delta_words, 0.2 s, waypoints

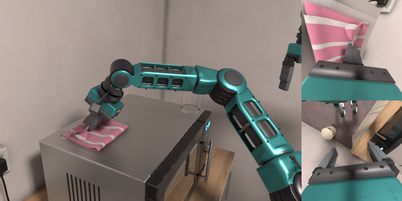R 456 204 695, 0 100 0, -95 0 -30, 94. L -172 339 658, -48 85 23, -77 -53 35, 3. Camera 656, 1 36 93, 100 -3 0

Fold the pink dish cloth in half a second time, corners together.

L open 17
